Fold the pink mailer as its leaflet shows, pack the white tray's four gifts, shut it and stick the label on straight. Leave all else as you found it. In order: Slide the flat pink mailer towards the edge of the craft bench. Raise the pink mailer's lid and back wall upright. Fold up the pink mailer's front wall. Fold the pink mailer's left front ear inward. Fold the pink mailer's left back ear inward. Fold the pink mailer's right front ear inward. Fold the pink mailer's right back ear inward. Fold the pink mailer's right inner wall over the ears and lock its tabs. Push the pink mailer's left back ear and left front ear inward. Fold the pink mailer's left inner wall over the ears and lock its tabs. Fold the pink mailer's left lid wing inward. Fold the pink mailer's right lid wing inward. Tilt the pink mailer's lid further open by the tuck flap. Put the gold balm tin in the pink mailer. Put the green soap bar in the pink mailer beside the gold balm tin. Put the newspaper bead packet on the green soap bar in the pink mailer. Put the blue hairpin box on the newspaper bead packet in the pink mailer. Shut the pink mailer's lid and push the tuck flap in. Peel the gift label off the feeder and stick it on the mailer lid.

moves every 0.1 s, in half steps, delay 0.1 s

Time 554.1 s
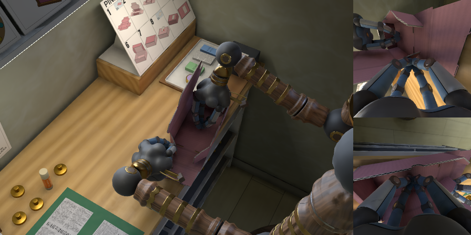C550 R532788486478595476408471472003t500489680i507500677m503512681r493502680e635748454 L501785455539550577547562437000t500510679i509500680m500491680r491500680e564747349

R502514502
R500518500
R500524500
R498528500
R498528500 L513496497495492503500
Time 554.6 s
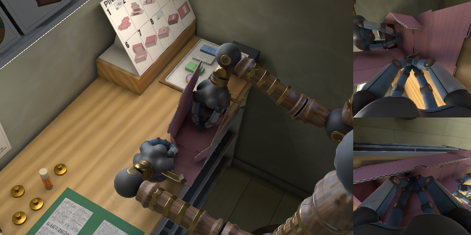C550 R532789486478595477408471472002t500491679i507501677m503513682r493504680e635747454 L502785455538550577547562437000t500510679i509500680m500491680r491500680e565747349

L527494489492484507500
L534492493490482510500
L532494503490480510500
L529496510490480510500
L527498516490480510500
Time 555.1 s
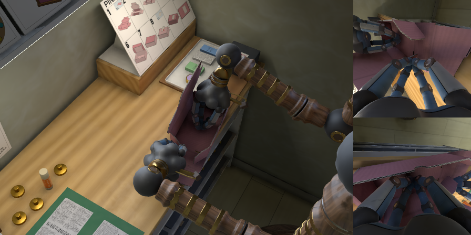C550 R532790486478595477408472472002t500492679i507502677m503514682r493504680e635747454 L508784453525558578551560439000t500510679i509500680m500491680r491500680e580748348

L524498519490480510500
L520496521490480510500
L518496520490480510500
L518498522490480510500
L513498525489478512500
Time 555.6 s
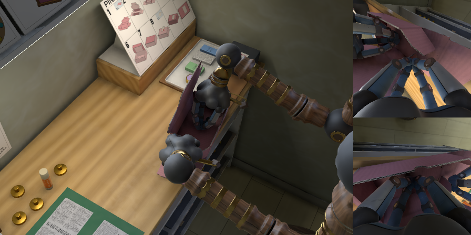C550 R532790486478595477408472472002t500492679i507502677m503514682r493504680e635747454 L513784458504567574557559443000t500510679i509500680m500491680r491500680e595748348

L513496527489478512500
L521498535490480508500
L524500542491478506500
L521500545492478507500
L519502547494480507500
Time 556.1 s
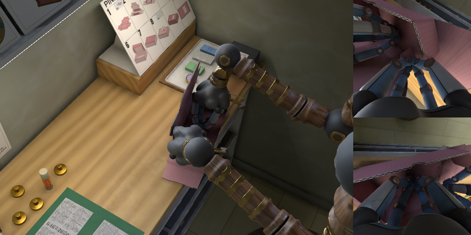C550 R532790486478595477408472472002t500492679i507502677m503513682r493504680e635747454 L513783463485573566560560447000t500510679i509500680m500491680r491500680e599747347

L515504536495484503500
L507510514
L512506490
L520502472
L523496458
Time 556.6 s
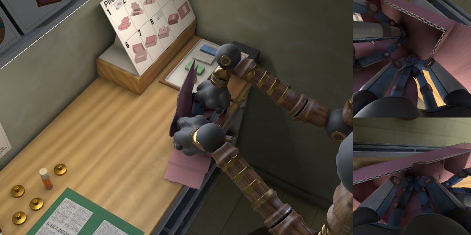C550 R532790486478595476408471472001t500493679i507502677m503514682r493505680e635747454 L515782468478575562562560450000t500509679i509500680m500491680r491500680e598747348

L512486453e544492477
L507478457502500498500e522496472
L503470458506504493500e512498474
L502470460508504491500e510498480
L504472462510504490500e510498480
